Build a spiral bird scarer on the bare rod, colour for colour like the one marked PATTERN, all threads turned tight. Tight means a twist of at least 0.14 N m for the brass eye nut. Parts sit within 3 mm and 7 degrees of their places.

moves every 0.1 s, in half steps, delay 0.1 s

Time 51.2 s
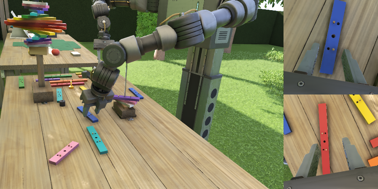C521 R454576552510591459403500476042e431495637 L456603453468586539577500563042e535515438

hold
L500502500
hold
L500500500500500500460
L500500500500500500460
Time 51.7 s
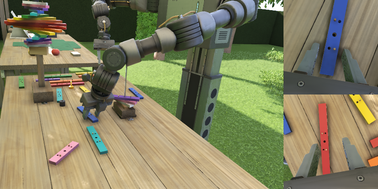C521 R454576552510591459403500476042e431495637 L456605453468586539577500563042e535516439

L500500500500500500460
L500500500500500500460
hold
hold
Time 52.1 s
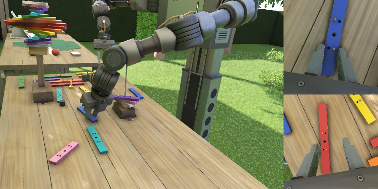C521 R454576552510591459403500476042e431495637 L456605453468586539577500563023e535516439

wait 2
L502490500
L502478500500498500500
L500456498500494500500
L502436494500486500500
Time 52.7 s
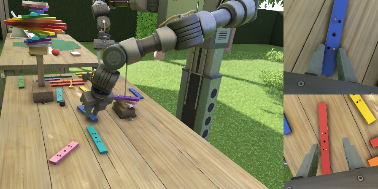C521 R454576552510591459403500476042e431495637 L456602453468587538577500564023e536513436

L508414486500474500500
L518396476500464500500
L532386466500456500500
L544380458502450500500
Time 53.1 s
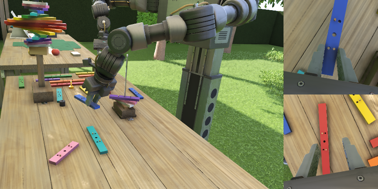C521 R454576552510591459403500476042e431495637 L459584450461587531563501578023e548504424

L556382462502450500500
L566384470500450500500
L574386490500450498500
L576390512502450498500
